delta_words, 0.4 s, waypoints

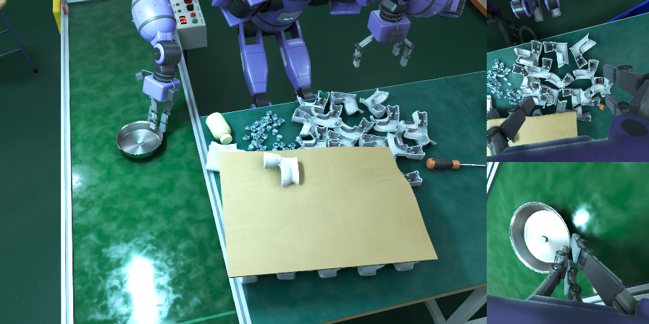R -277 1145 1091, -23 92 -31, 55 39 74, 2. L 420 934 1155, 0 100 0, 97 0 23, 128. Camera 1185, 1 78 63, 100 -1 0

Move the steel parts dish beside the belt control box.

R left 1 up 1 near 1 tipaway 0 open 19 L left 1 near 1 tipaway 0
